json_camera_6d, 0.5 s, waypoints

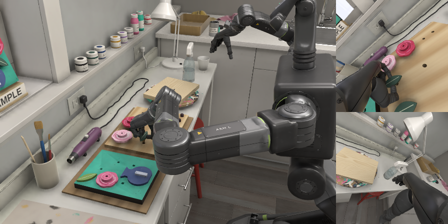R 253 -278 1517, -1 87 49, -66 -37 65, 96, tips 15 -12 123, 21 106 124, 4 106 125, -13 107 122, -28 104 102. L -94 103 1213, 1 87 50, 95 15 -27, 11, tips 18 -29 106, 18 -64 108, 6 -45 63, -10 -42 56, -22 -42 51. Base. Camera 1500, 1 -87 -50
{"right": {"position": [0.253, -0.278, 1.517], "rotation": [-0.751, 0.322, -0.576, -0.660, -0.375, 0.651], "gripper": 0.096, "thumb": [0.015, -0.012, 0.123], "index": [0.021, 0.106, 0.124], "middle": [0.004, 0.106, 0.125], "ring": [-0.013, 0.107, 0.122], "little": [-0.028, 0.104, 0.102]}, "left": {"position": [-0.094, 0.103, 1.213], "rotation": [0.307, -0.476, 0.824, 0.952, 0.147, -0.270], "gripper": 0.011, "thumb": [0.018, -0.029, 0.106], "index": [0.018, -0.064, 0.108], "middle": [0.006, -0.045, 0.063], "ring": [-0.010, -0.042, 0.056], "little": [-0.022, -0.042, 0.051]}, "base": [0.000, 0.000, 0.000]}

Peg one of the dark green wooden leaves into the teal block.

{"right": {"position": [0.253, -0.278, 1.517], "rotation": [-0.751, 0.322, -0.576, -0.660, -0.375, 0.651], "gripper": 0.096, "thumb": [0.015, -0.012, 0.123], "index": [0.021, 0.106, 0.124], "middle": [0.004, 0.106, 0.125], "ring": [-0.013, 0.107, 0.122], "little": [-0.028, 0.104, 0.102]}, "left": {"position": [-0.109, 0.101, 1.131], "rotation": [0.085, -0.496, 0.864, 0.996, 0.031, -0.081], "gripper": 0.000, "thumb": [0.018, -0.035, 0.103], "index": [0.020, -0.055, 0.104], "middle": [0.006, -0.044, 0.063], "ring": [-0.011, -0.042, 0.056], "little": [-0.021, -0.041, 0.051]}, "base": [0.000, 0.000, 0.000]}
